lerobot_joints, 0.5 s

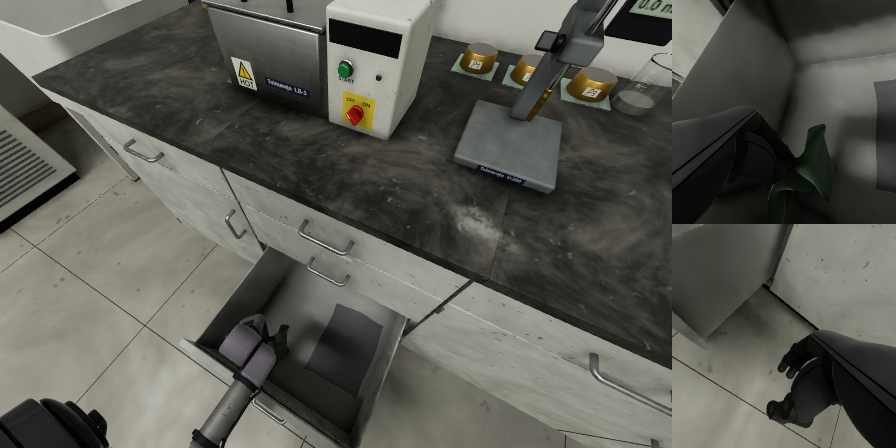R joints -46 0 132 0 -74 0, 131 -270 357, -43 0 -90, 90 0 -43, 41, tips 15 19 124, 23 75 125, 5 75 125, -11 40 66, -27 38 59. L joints -30 -2 109 -17 -65 50, 235 294 288, -21 -21 -95, -66 -69 30, 0, tips 15 -40 124, 21 -50 126, 5 -47 125, -12 -43 55, -28 -40 51. Torso joints 70. Base. Head 29 57. Camera 221 33 1170, 47 26 -84, 48 -88 0
{"right_j1.pos": -45.7, "right_j2.pos": 0.2, "right_j3.pos": 131.6, "right_j4.pos": 0.4, "right_j5.pos": -74.4, "right_j6.pos": 0.1, "right_grip.pos": 43, "right_thumb_x.pos": 15.3, "right_thumb_y.pos": 18.9, "right_thumb_z.pos": 124.3, "right_index_x.pos": 23.1, "right_index_y.pos": 75.5, "right_index_z.pos": 125.1, "right_middle_x.pos": 5.0, "right_middle_y.pos": 75.1, "right_middle_z.pos": 125.3, "right_ring_x.pos": -11.3, "right_ring_y.pos": 40.2, "right_ring_z.pos": 66.1, "right_little_x.pos": -27.1, "right_little_y.pos": 37.8, "right_little_z.pos": 59.1, "left_j1.pos": -29.8, "left_j2.pos": -1.8, "left_j3.pos": 108.5, "left_j4.pos": -16.9, "left_j5.pos": -65.3, "left_j6.pos": 50.2, "left_grip.pos": 0, "left_thumb_x.pos": 14.9, "left_thumb_y.pos": -39.8, "left_thumb_z.pos": 123.9, "left_index_x.pos": 20.7, "left_index_y.pos": -50.2, "left_index_z.pos": 125.6, "left_middle_x.pos": 5.0, "left_middle_y.pos": -47.2, "left_middle_z.pos": 125.0, "left_ring_x.pos": -11.8, "left_ring_y.pos": -42.8, "left_ring_z.pos": 55.5, "left_little_x.pos": -27.7, "left_little_y.pos": -39.8, "left_little_z.pos": 50.9, "t1.pos": 70.3, "forward.pos": 0.0, "left.pos": 0.0, "turn_left.pos": 0.0, "pan.pos": 28.7, "tilt.pos": 57.4}

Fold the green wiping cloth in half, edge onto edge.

{"right_j1.pos": -45.7, "right_j2.pos": 0.2, "right_j3.pos": 131.6, "right_j4.pos": 0.4, "right_j5.pos": -74.4, "right_j6.pos": 0.1, "right_grip.pos": 43, "right_thumb_x.pos": 15.5, "right_thumb_y.pos": 18.4, "right_thumb_z.pos": 124.8, "right_index_x.pos": 23.1, "right_index_y.pos": 75.3, "right_index_z.pos": 125.1, "right_middle_x.pos": 5.0, "right_middle_y.pos": 75.1, "right_middle_z.pos": 125.6, "right_ring_x.pos": -11.6, "right_ring_y.pos": 40.1, "right_ring_z.pos": 65.7, "right_little_x.pos": -27.1, "right_little_y.pos": 37.7, "right_little_z.pos": 59.2, "left_j1.pos": -23.8, "left_j2.pos": -1.7, "left_j3.pos": 97.4, "left_j4.pos": -18.1, "left_j5.pos": -60.0, "left_j6.pos": 50.8, "left_grip.pos": 0, "left_thumb_x.pos": 21.6, "left_thumb_y.pos": -81.2, "left_thumb_z.pos": 98.7, "left_index_x.pos": 18.7, "left_index_y.pos": -24.9, "left_index_z.pos": 111.8, "left_middle_x.pos": 5.0, "left_middle_y.pos": -28.2, "left_middle_z.pos": 110.9, "left_ring_x.pos": -11.6, "left_ring_y.pos": -42.1, "left_ring_z.pos": 55.9, "left_little_x.pos": -27.3, "left_little_y.pos": -39.3, "left_little_z.pos": 51.2, "t1.pos": 70.3, "forward.pos": 0.0, "left.pos": 0.0, "turn_left.pos": 0.0, "pan.pos": 28.6, "tilt.pos": 57.4}
